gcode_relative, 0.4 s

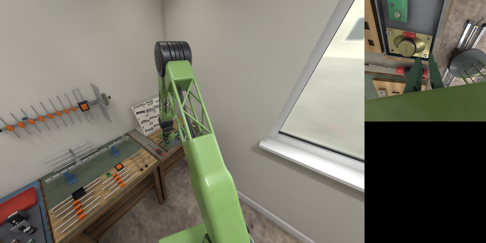R 741 82 32, 0 0 -100, -53 -84 0, 16. Base. Camera 25 170 760, 79 -23 -56, -28 -96 0

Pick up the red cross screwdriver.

G91 G1 X-4.1 Y3.2 Z21.2 A1.4 B-1.2 C-15.0 S20.3
